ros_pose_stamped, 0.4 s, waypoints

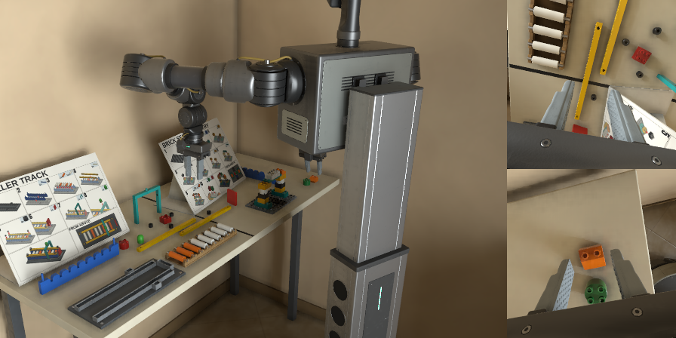R 576 -347 52, 9 -24 -97, -92 -38 0, 46. L 441 300 209, 0 0 -100, 92 39 0, 41. Base. Camera -1031 999 855, 79 -50 -36, -53 -85 2
right_pose: {position: {x: 0.5757, y: -0.3472, z: 0.0515}, orientation: {x: 0.825, y: -0.550, z: 0.107, w: 0.074}}
right_gripper: {position: 0.0457}
left_pose: {position: {x: 0.4409, y: 0.2998, z: 0.2086}, orientation: {x: 0.553, y: 0.833, z: 0.002, w: 0.000}}
left_gripper: {position: 0.0410}
base: {forward: 0.0000, left: 0.0000, turn_left: 0.000}

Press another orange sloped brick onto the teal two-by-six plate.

right_pose: {position: {x: 0.5757, y: -0.3479, z: 0.0475}, orientation: {x: 0.825, y: -0.550, z: 0.109, w: 0.074}}
left_pose: {position: {x: 0.4410, y: 0.3003, z: 0.2083}, orientation: {x: 0.553, y: 0.833, z: 0.002, w: 0.000}}
